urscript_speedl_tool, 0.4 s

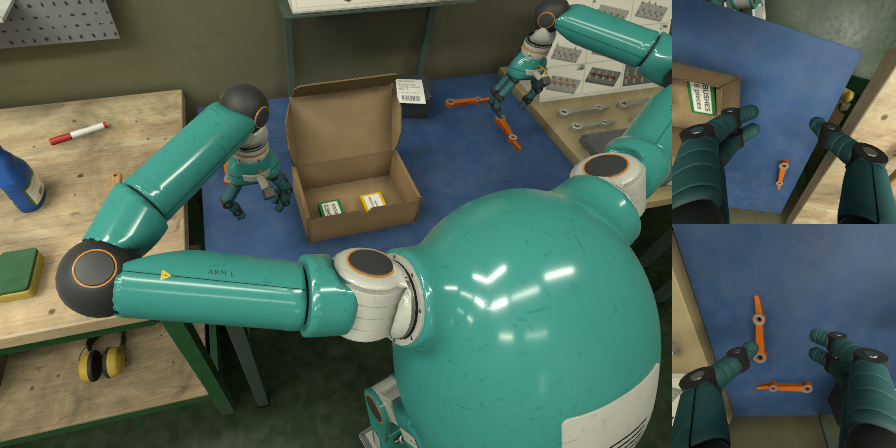R 463 640 910, -1 100 1, -96 -1 -27, 56, tips 0 -37 145, 12 36 146, -12 36 146. L -132 616 534, -3 100 4, -91 -1 -42, 56, tips 0 37 145, 12 -36 146, -12 -35 146. Base. Camera 1608, 2 78 63, 100 -3 0

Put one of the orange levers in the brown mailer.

speedl(in_tool([-0.086, -0.100, 0.089, 0.02, 0.03, 0.21]), a=5) # right
rq_move(141) # right
set_thumb([0.000, 0.000, 0.000]) # right
set_index([0.000, 0.000, 0.000]) # right
set_middle([0.000, 0.000, 0.000]) # right
speedl(in_tool([0.000, 0.000, 0.000, 0.00, 0.00, 0.00]), a=5) # left
rq_move(143) # left
set_thumb([0.000, 0.000, 0.000]) # left
set_index([0.000, 0.000, 0.000]) # left
set_middle([0.000, 0.000, 0.000]) # left
set_base([0.000, 0.000, 0.000])
